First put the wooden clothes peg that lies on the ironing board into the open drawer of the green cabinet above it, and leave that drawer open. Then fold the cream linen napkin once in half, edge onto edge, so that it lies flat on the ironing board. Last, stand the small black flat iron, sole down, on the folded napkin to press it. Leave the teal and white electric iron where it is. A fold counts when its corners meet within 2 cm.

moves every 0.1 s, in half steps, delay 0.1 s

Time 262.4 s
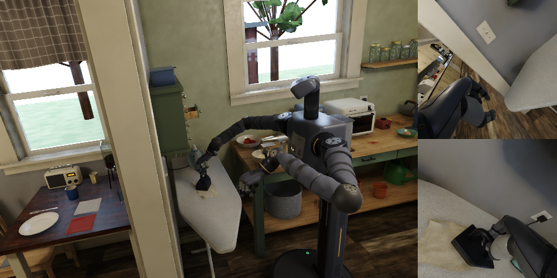C521 R473701631500600500400500498000t518546622i518558624m505548624r488552620l472554608e554642689 L528662502483599498598517510013t515473624i515434625m506456574r490460566l479461560e603632437

hold
R505480498
R508478497
hold
hold
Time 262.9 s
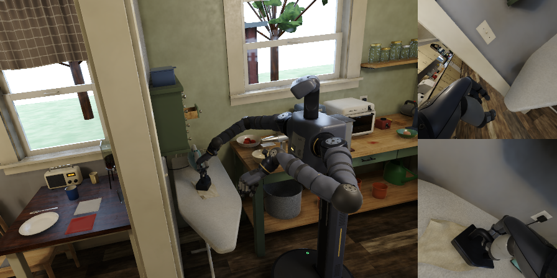C521 R474700631500600500400500498000t518546622i518558624m505548624r488552620l472554608e555642690 L528662502483599498598517510013t515473624i515434625m506456574r490460566l479461560e603632437

R503480497
hold
R503478497
R505466498
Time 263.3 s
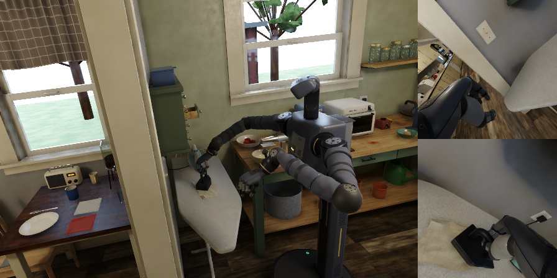C521 R474700631500600500400500498000t518546622i518558624m505548624r488552620l472554608e555642690 L528662502483599498598517510013t515473624i515434625m506456574r490460566l479461560e603632437

R505452498
R504446495499492502500
R506454492499482502500
R506468492501474503500e506486507
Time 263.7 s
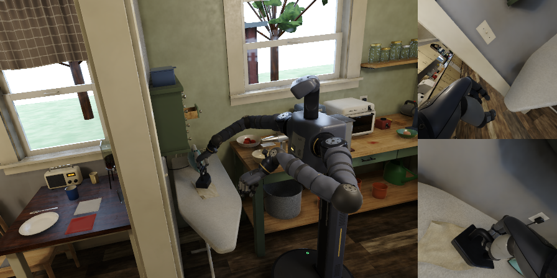C521 R474695631500600500400500496000t518546622i518558624m505548624r488552620l472554608e555640690 L528662502483599498598517510013t515473624i515434625m506456574r490460566l479461560e603632437

R506482492501474503500e506488507
R505492498499482502500e505494504
R505498502499492502500e506500505
R507502503e502502501
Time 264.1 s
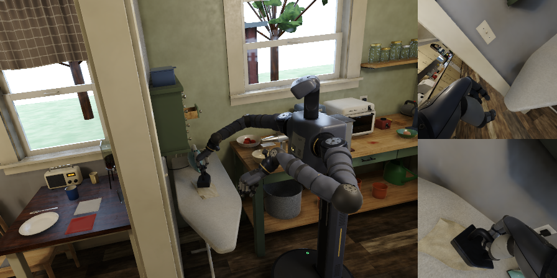C521 R474694630500600500402500479000t518546622i518558624m505548624r488552620l472554608e556639691 L528662502483599498598517510013t515473624i515434625m506456574r490460566l479461560e603632437

R505502502e502502501
R505500502e502500501
R506498501e502500501
R504492500
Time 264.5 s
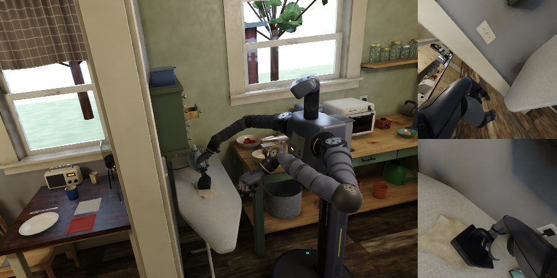C521 R474699631500600500402500479000t518546622i518558624m505548624r488552620l472554608e557640692 L528662502483599498598517510013t515473624i515434625m506456574r490460566l479461560e603632437

hold
hold
hold
hold
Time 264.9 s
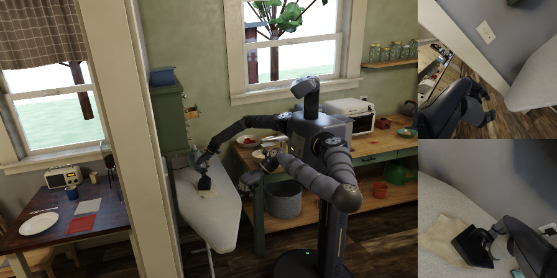C521 R474700632500600500402500479000t518546622i518558624m505548624r488552620l472554608e557640692 L528662502483599498598517510013t515473624i515434625m506456574r490460566l479461560e603632437

hold
hold
R503480497
hold
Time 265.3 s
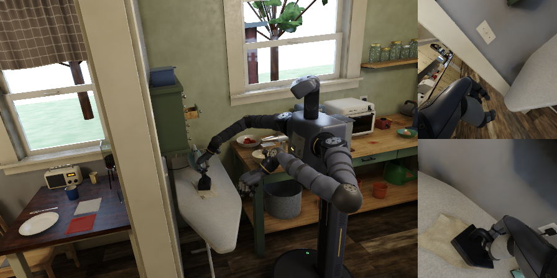C521 R474700631500600500402500479000t518546622i518558624m505548624r488552620l472554608e557640692 L528662502483599498598517510013t515473624i515434625m506456574r490460566l479461560e603632437

hold
hold
R505494498500500500500t501516493i501490497m500497498r500499500
Rt499500500i500499500m500499500r500499500
Rt500499500i500501500m500502500r500502500l500502500
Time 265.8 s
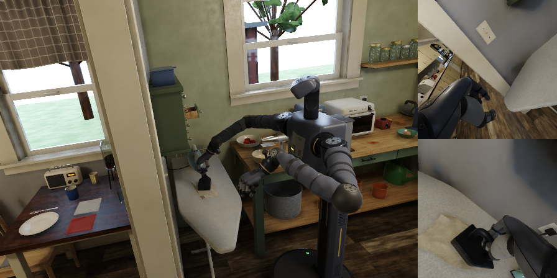C521 R474700631500600500402500479000t518546622i518558624m505548624r488552620l472554608e557640691 L528662502483599498598517510013t515473624i515434625m506456574r490460566l479461560e603632437

Rt500498500i499502500m500503500r500504500
Rt499499499i499503500m500503499r500504500l500505500
R504494500t499493500i500507500m500510499r500505500l499508500
Rt498480500i501518499m500519499r500519500l500516501
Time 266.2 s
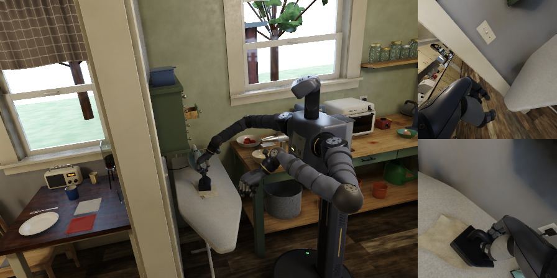C521 R474700631500600500402500479004t518540623i517562625m505555626r488557621l472556608e557640691 L528662502483598498598517510013t515473624i515434625m506456574r490460566l479461560e603632437

Rt497470500i502520500m500524498r500525499l499520501
Rt498479501i502513500m500518499r500518500l500515501
Rt499491500i501502500m500509500l501510500
Ri502497500m499502501l501505500
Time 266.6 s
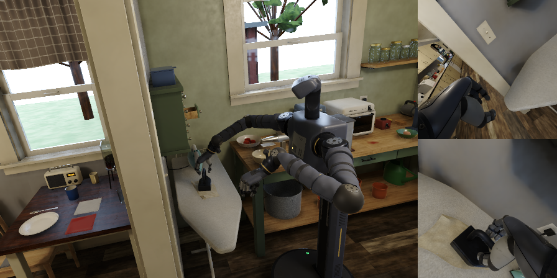C521 R475699631500600500402500479051t516515624i519582625m505578624r488580621l472577610e557640692 L529662502483598498598517510013t515473624i515434625m506456574r490460566l479461560e603632437

Rt500501500m499499501
hold
hold
hold
hold
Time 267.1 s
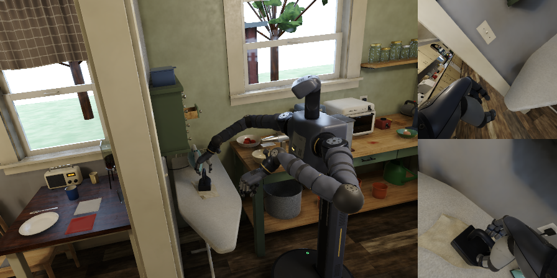C521 R475699631500600500402500479050t515514624i521579625m504579625r488580621l472581610e557640692 L528662502483598498598517510013t515473624i515434625m506456574r490460566l479461560e603632437

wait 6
R500490500
R500470500
R500450500
R502438501500498500500
